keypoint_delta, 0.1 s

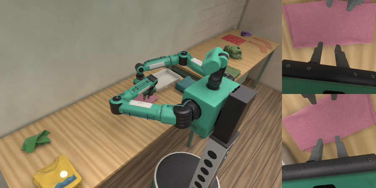R 67 1064 1376, 10 98 -16, -85 0 -52, 30. L 113 1065 1290, -11 98 18, 85 0 52, 30. Base. Camera 1946, 4 62 78, 100 -6 0

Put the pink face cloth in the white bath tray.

R487507495505500507513500495 L508506510490500502499500489 B500500500
